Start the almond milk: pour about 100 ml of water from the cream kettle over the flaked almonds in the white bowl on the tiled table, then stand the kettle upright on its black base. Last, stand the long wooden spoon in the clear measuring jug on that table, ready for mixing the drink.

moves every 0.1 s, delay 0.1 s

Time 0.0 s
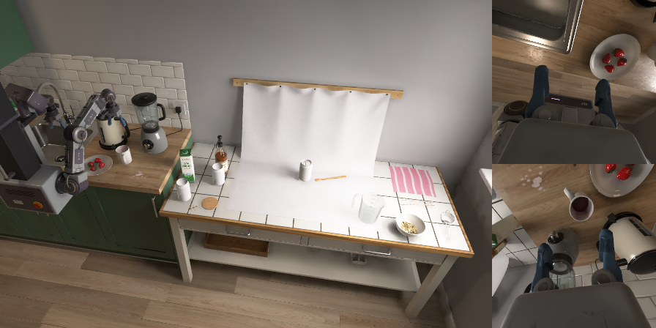C539 R313759651500600500401500517072e283735595 L224768655500600500598500483072e187732601

hold
R500499500 L500499500
R500495500e500495500 L500495500e500495500
R500490500e500490500 L500490500e500490500
R500483500e500482500 L500483500e500482500
R500477500e500477500 L500478500e500477500
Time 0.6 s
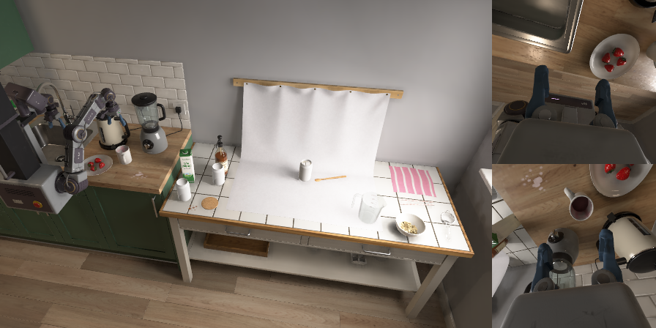C539 R313757651500600500401500517072e283732595 L224765655500600500599500483072e187729601

R500471500e500474501 L500472500e501474500
R500466500e501473502 L500467500e502473500
R500466500e501473502 L500466500e502472500
R500469500e501472501 L500468500e501472500
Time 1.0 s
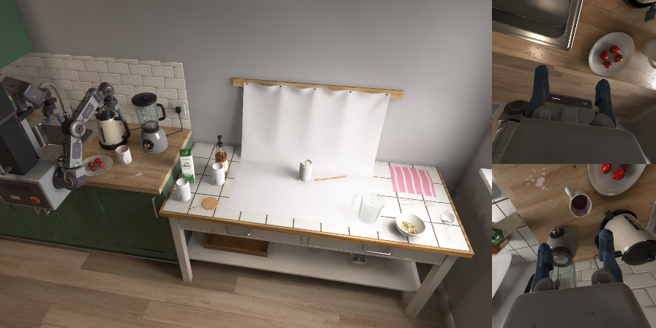C539 R313747651500600500401500517072e283724596 L224756655500600500599500483072e187721601

R500471500e500472501 L500470500e500472500
R500472500e500472500 L500471500e500472500
R500472500e500472500 L500472500e500472500
R500472500e500472500 L500472500e500472500
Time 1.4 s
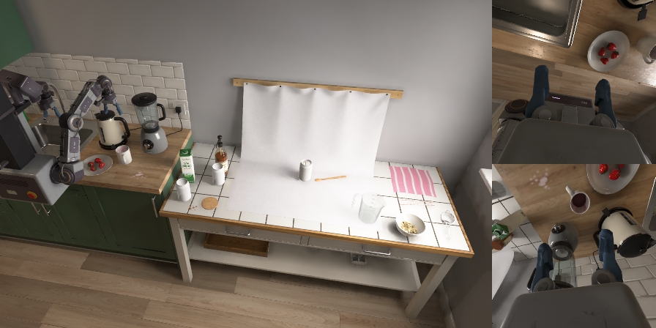C539 R313737651500600500401500517072e283715596 L224746655500600500599500483072e187712601

R500473500e500472500 L500473500e500472500
R500473500e500472500 L500474500e499472500
R500472500e500472500 L500473500e500472500
R500473500e500472500 L500473500e500472500
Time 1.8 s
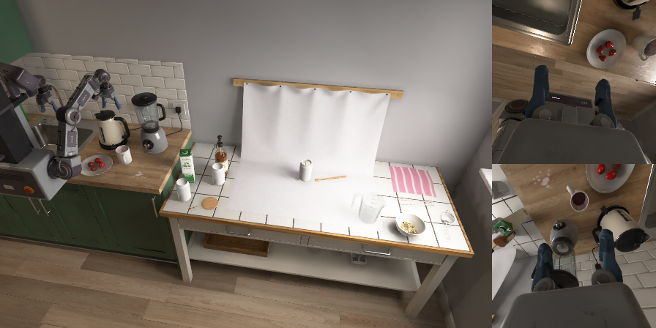C539 R313730651500600500401500517072e283709596 L224739655500600500599500483072e187706601

R500472500e500472500 L500471500e500472500
R500473500e500472500 L500472500e500472500
R500472500e500472500 L500472500e500472500
R500472500e500472500 L500472500e500472500
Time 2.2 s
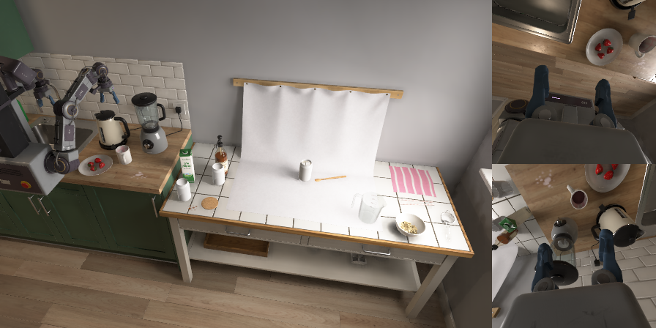C539 R313720651500600500401500517072e283698596 L224729655500600500599500483072e187694601

R500472500e500472500 L500472500e500472500
R500473500e500472500 L500473500e500472500
R500473500e500472500 L500473500e500472500
R500472500e500472500 L500472500e500472500
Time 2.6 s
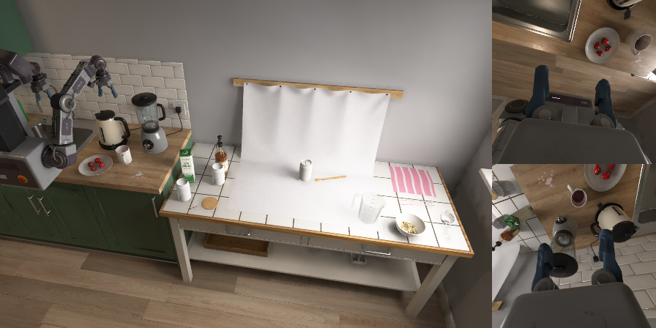C539 R313711651500600500402500517072e283689596 L224720655500600500599500483072e187686601

R500472500e500472500 L500472500e500472500
R500472500e500472500 L500473500e500472500
R500474500e500471499 L500475500e499472500
R500478500e500470498 L500478500e498471501
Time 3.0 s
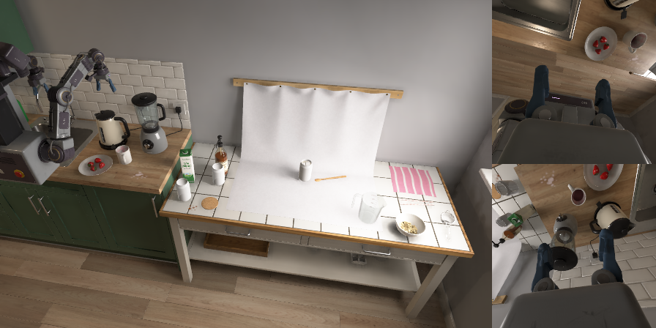C539 R313702651500600500401500517072e283680596 L224711655500600500599500483072e187677601

R500483500e500476498 L500483500e498476501
R500489500e500484498 L500489500e498485500
R500495500
hold
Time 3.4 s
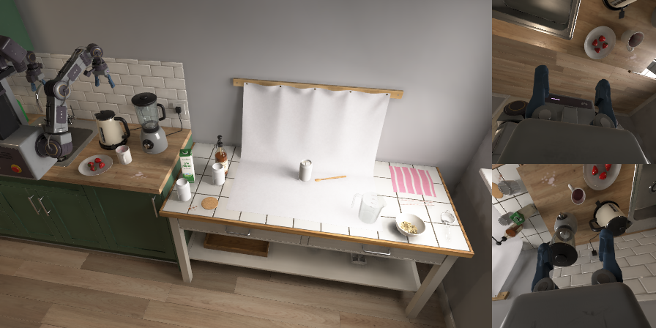C539 R313698651500600500401500517072e283674595 L224707655500600500598500483072e187671601

hold
hold
R500500500500500500466 L500500500
R498506502501497498500 L501504500501502499500
R497514504503494495500 L502510500503504498500
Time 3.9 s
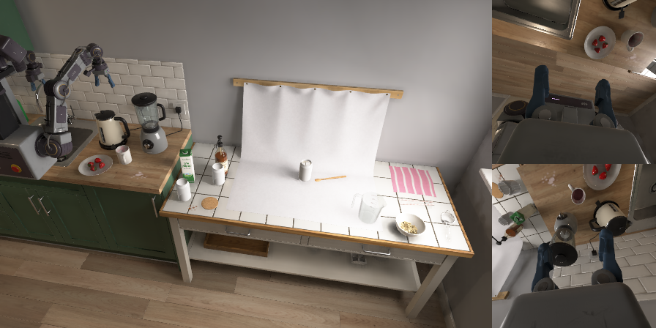C539 R313698651500600500401500517066e283673595 L224707655500600500598500482072e186671601

R494524507506489492500 L503517500505506497500
R493532508508486489500 L504522499506508497500
R491537510509483487500 L504527498507510496500
R491540510509482486500 L505531498509511495500
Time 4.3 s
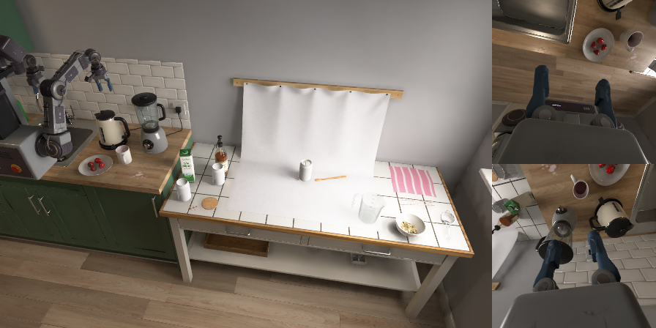C539 R311708654510599508401510504038e281670589 L225714655503600506597498475072e182669601

R490541511509482485500 L505533498509512494500
R489541511510481485500 L506534497510512494500
R489541511510481485500e508495485 L506534497510513494500
R488541511511481486500e511497489 L506534497510513494500e477501510
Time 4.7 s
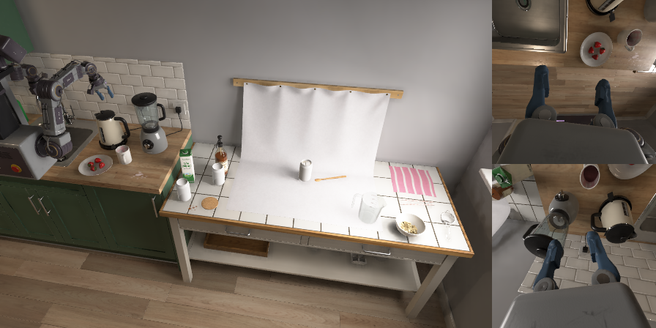C539 R308721657523595521405526486038e282668583 L227725654511598515592496462072e174668602

R488541511510481486500e510499494 L506534498509513494500e478503515
R489541511510481486500 L506534498509513494500e479506519
R489541512510481486500 L506534498510512494500e481508520
R489541512510481486500 L506535497510513494500
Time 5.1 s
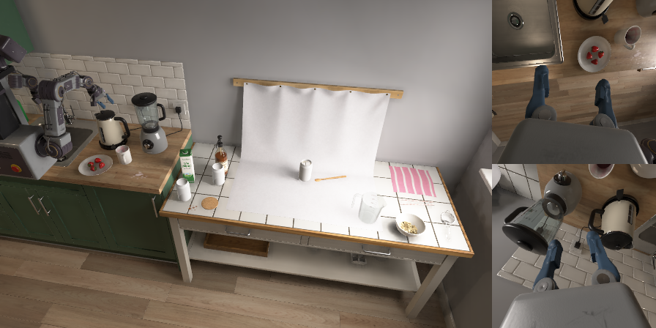C539 R305733660531589534413541472038e285668581 L229734654518596522587495450072e169669605

R489541513510481486500 L506535497510513494500
R489541513510481486500 L506534497509513494500
R489542514510481486500 L506534497509512494500
R490542514510481486500 L506534497509512494500
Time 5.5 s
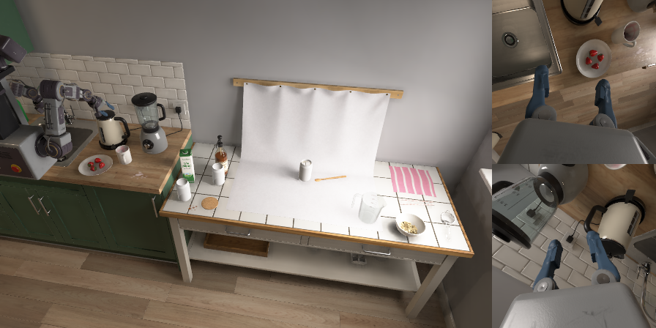C539 R302747665536578552430559460038e283670587 L231747653529591529577496437072e165672612

R490542516510481486500 L506534497509512494500
R491542517510481486500 L506533497509512494500
R491542519510481486500 L505530498508511494500
R492542520510481486500 L504526498507510495500
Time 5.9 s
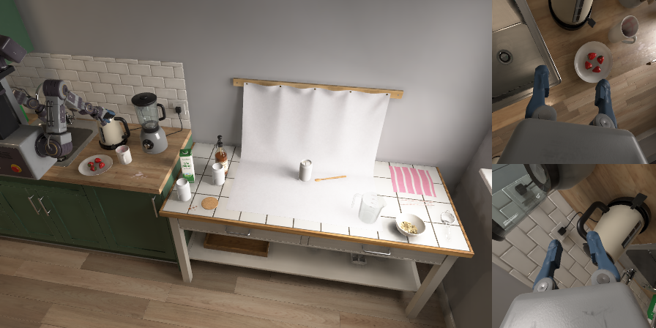C539 R299759670535568565446571455038e281673595 L233756652538586533569498428072e165674615

R493542522510482485500 L503521498506508496500
R494543525510482485500 L502516498505506497500
R494543528510481485500 L501510499
R496543530510481486500
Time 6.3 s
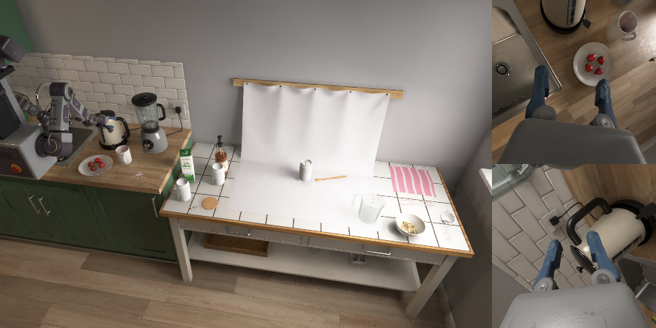C539 R297772677530555578468583454038e278683609 L234763652544582535563500422072e166677620

R497542530510481486500
R498540529510483487500 L500501500
R498533524508486489500
R498526519506489491500
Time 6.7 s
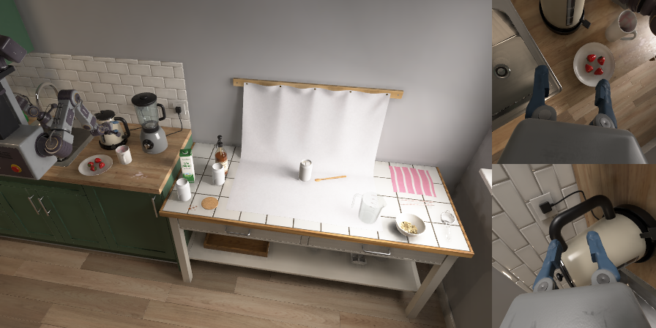C539 R296786688520541589492591460038e277703623 L234764652545582536562500422072e166677621

R499516511
R499508506502496497500
R500503502
hold
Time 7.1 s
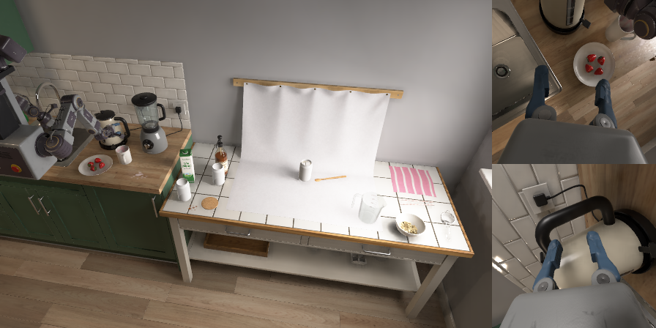C539 R295790690517537591498593462038e276709625 L234764652545582536562500422072e166677621

hold
hold
R501503509503500500500 L501499501502502497500
R502506517507499499500 L501498501504504494500
R502510526511499498500 L502497502507506490500
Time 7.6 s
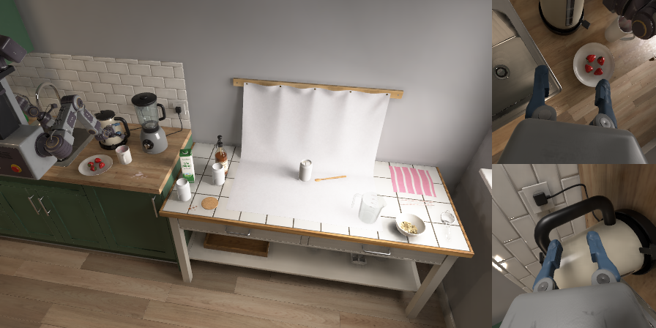C539 R296791692517536592499593464038e276709625 L234764652547581536561500421072e166677621

R502511530512498498500 L502496502509507487500
R502511529512499498500 L502496501509507487500
R502509525511499498500 L501497501508506489500
R502506516
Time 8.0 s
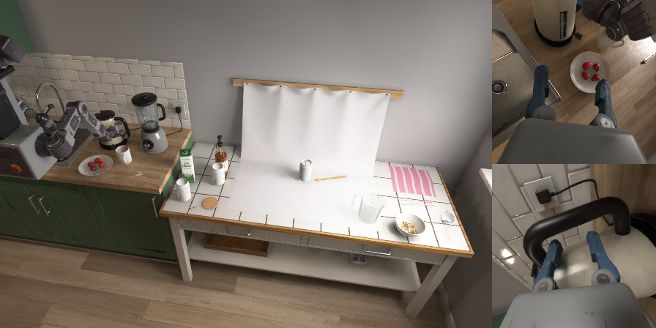C539 R296794701516524596501597475038e277719628 L235763652559571539555500417072e161680624

hold
hold
hold
hold
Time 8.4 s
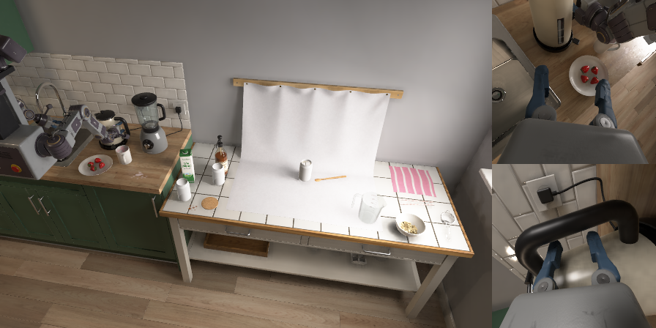C539 R297795704516519597502598480038e278725629 L235762652563567540553500415072e158682625

R500501504502497501512
R501501508503495503500
R501502512505492504500
R501501514506491505530
R501502513505490505500
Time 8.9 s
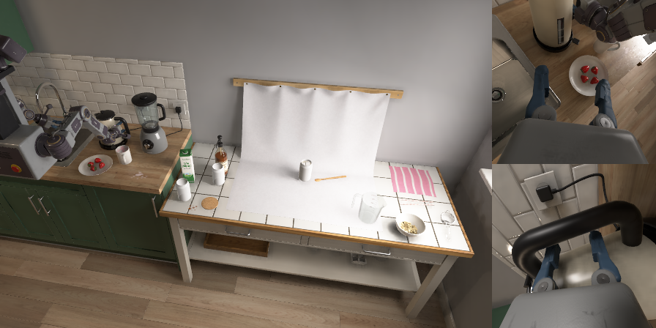C539 R297796706510516598500599484052e278729629 L235762652563567540553500415072e157682625

R500501511505491504500
R500501507
hold
hold
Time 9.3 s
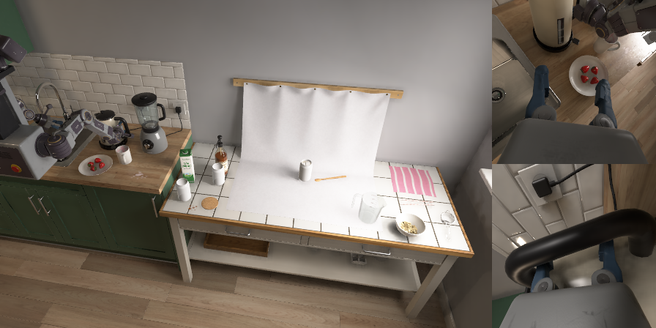C539 R297796710501512599498599489072e278733629 L235762652563567540553500415072e157682625

hold
hold
R500498501500500503500
R499497501501500505500
R499495501501501508500
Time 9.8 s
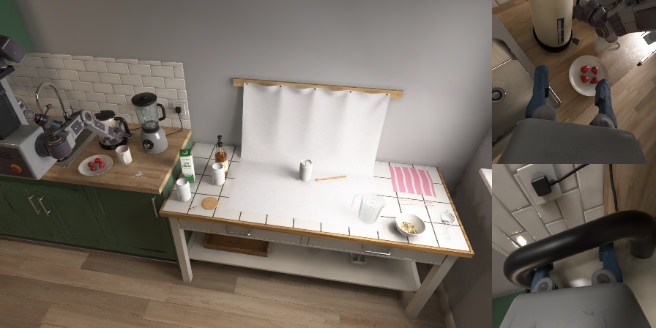C539 R297796710500511599497599489072e279734629 L235762652563567540553500415072e157682625

R499495501501501508500
R499494500501501508500
R499494500501501507500
R499494500501501506500
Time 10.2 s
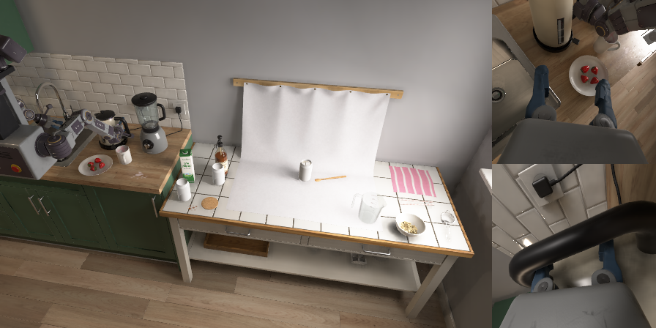C539 R297795710500510599489599490072e279733629 L235762652563567540553500415072e157682625

R499492500500500505500
R500489501500500503500
R500485501
R500482502
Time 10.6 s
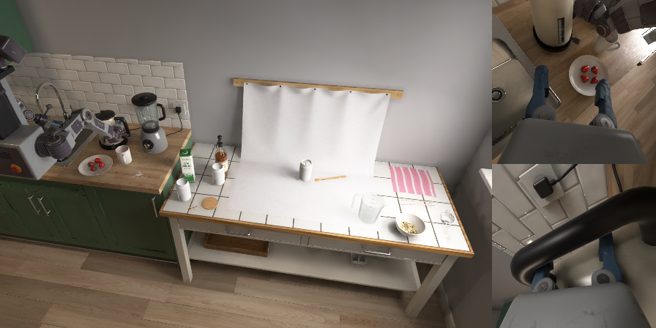C539 R296793710500510599483598490071e279730629 L235762652563567540553500415072e157682625

R500481502
hold
R500491502
hold
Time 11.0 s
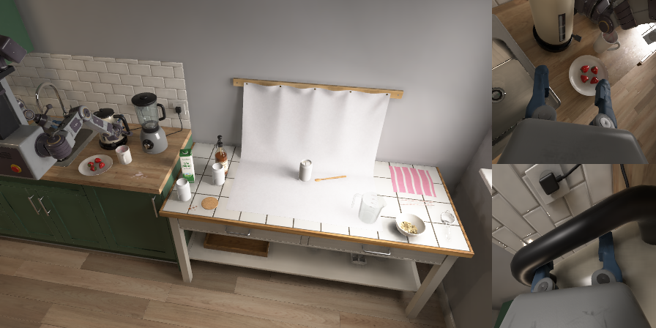C539 R296788710500510600485598490071e278727629 L235762652563567540553500415072e157682625

R500496501
hold
hold
hold
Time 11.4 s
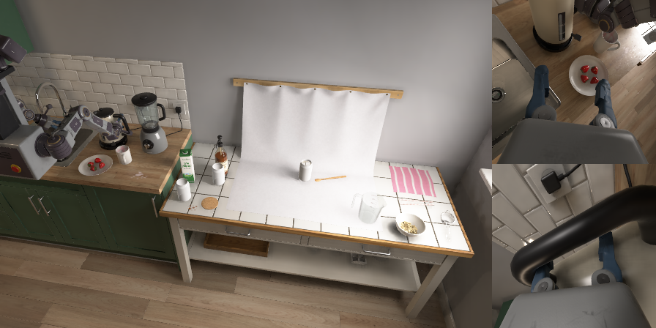C539 R296788710500510600485598491071e278727629 L235762652563567540553500415072e157682625

hold
R500487500e504487499
R501476499e500478498
R501462497
R501456493
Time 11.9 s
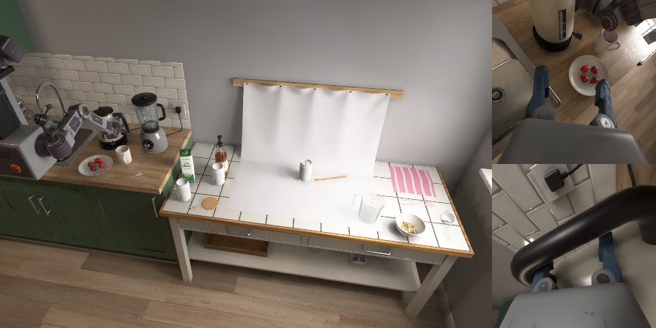C539 R296783709500510599485598490070e278721628 L235762652563567540553500415072e157682625

R499453483501501504500
R499454473502501504500e494453486
R498456463503501505500e498453483
R497459456504501505500e500457482
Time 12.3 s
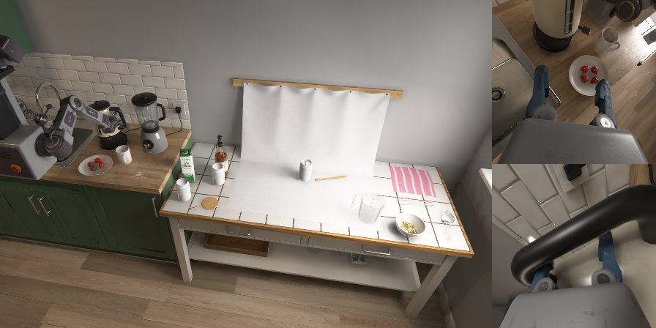C539 R296771703500510599484598490070e274711626 L235762652563567539553500415072e157682625

R495462453504502505500e494464483
R495465454504502505500e484474485
R497470461e478486490
R499476470504502504500e476497494
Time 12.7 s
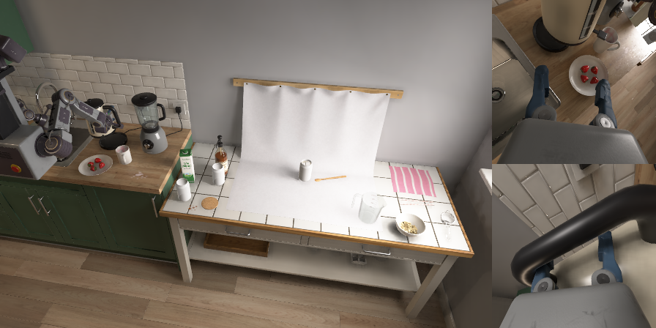C539 R293759686500508600482598492069e268698620 L235762652563567539553500415072e157682625

R501484482e484502498
hold
R502495497
hold
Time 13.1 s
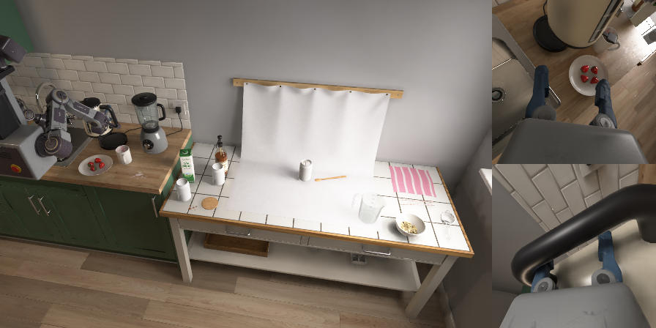C539 R294755682501505600482598495069e264699619 L235762652563567540553500415072e157682625

hold
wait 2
B499499499
B499497498
B498495498
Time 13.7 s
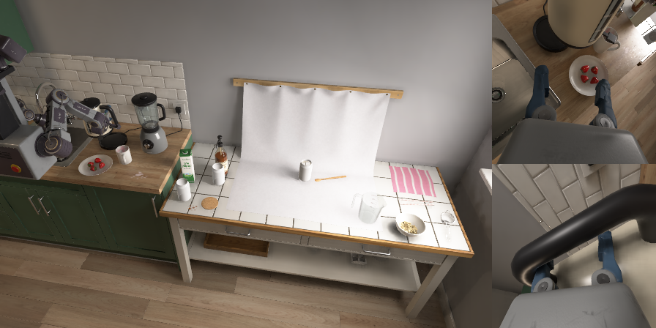C539 R294755681501505600482598496069e264700619 L235762652563567540553500415072e158682625

B497494497
B496493497
B496492496
B496491495
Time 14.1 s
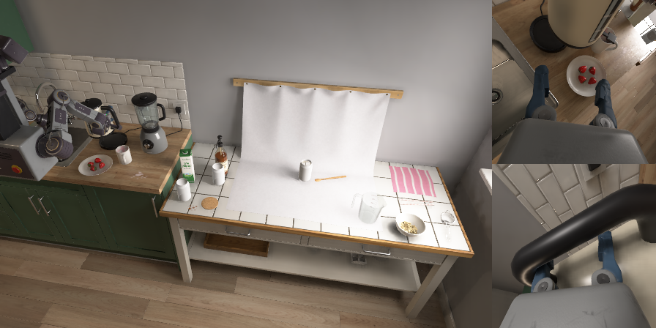C539 R297755679502505600482598496069e266699618 L237762650563567539552500415072e160682624

B495491495
B495491495
B495491495
B495491495
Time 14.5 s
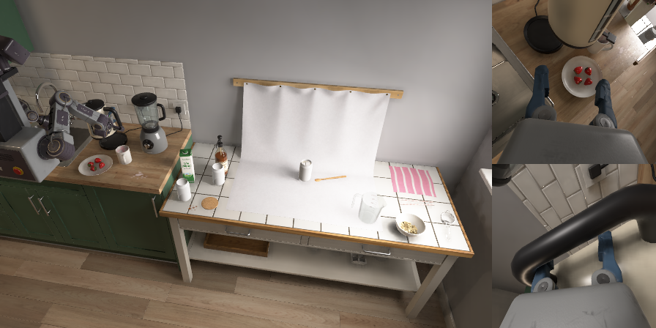C539 R302755676503505600482598496069e270700614 L242762648564567538551500414072e164682623

B496491496
B496492496
B497493496
B497494497
